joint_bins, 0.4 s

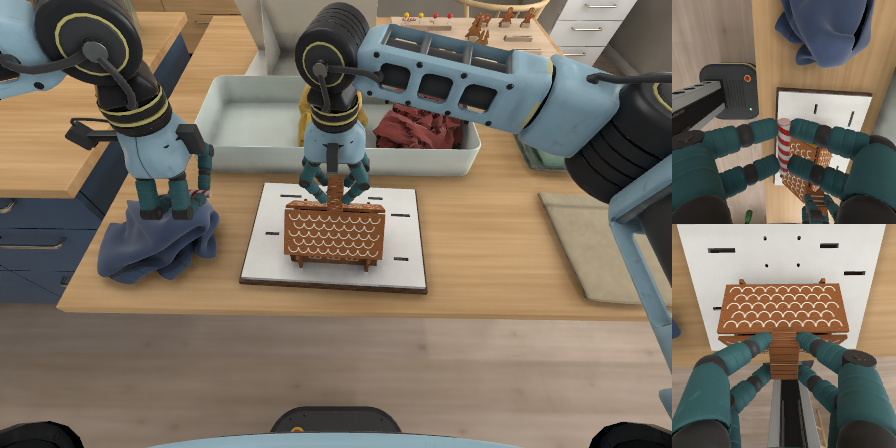R joints 92 15 -86 87 -88 95 -14, 464 3 194, 0 -1 -100, -6 -100 1, 20, tips 19 -18 131, 19 19 131, -19 19 130, -19 -18 131. L joints 120 57 -107 120 -72 89 60, 401 201 241, 0 -1 -100, 100 -1 0, 6, tips 19 11 109, 19 -11 109, -19 -11 109, -19 11 109. Torso joints 730. Base. Head 0 55. Camera 127 2 579, 57 0 -82, 0 -100 0

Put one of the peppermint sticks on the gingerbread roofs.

128 127 127 127 128 127 128 12 128 128 128 128 128 128 128 128 128 128 128 128 128 128 128 128 128 128 128 0 128 128 128 128 128 128 128 128 128 128 128 128 128 128 128 128 128 128
